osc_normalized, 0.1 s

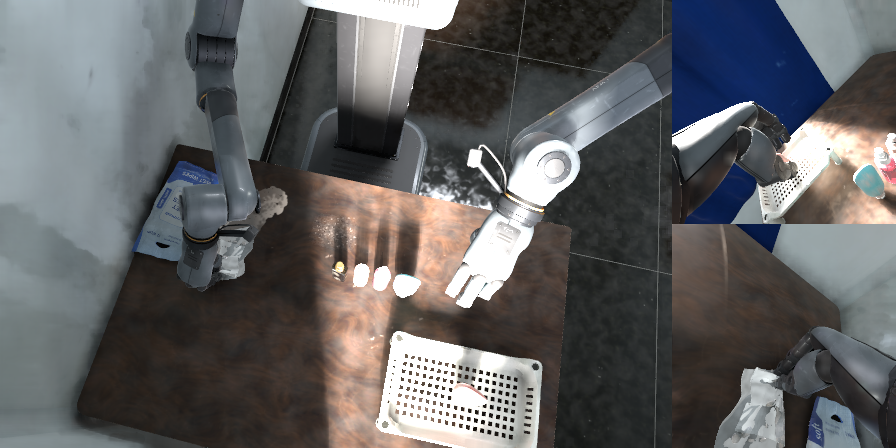R 578 -212 21, -18 1 -98, 96 -23 -18, 0, tips 14 39 124, 24 50 125, 6 49 125, -13 48 121. L 542 243 251, 26 -6 -96, -93 25 -26, 30, tips 17 -23 123, 26 -70 124, 6 -70 125, -13 -40 66. Camera 762 92 1019, -33 -8 -94, -23 97 0

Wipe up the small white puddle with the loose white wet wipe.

[-0.021, 0.002, 0.066, -0.004, -0.007, -0.003, 1.00, 0.000, 0.000, 0.000, 0.000, 0.000, 0.000, 0.000, 0.000, 0.000, 0.000, 0.000, 0.000, 0.000, 0.000, 0.000, 0.000, 0.000, 0.000, 0.36, 0.000, 0.000, 0.000, 0.000, 0.000, 0.000, 0.000, 0.000, 0.000, 0.000, 0.000, 0.000]
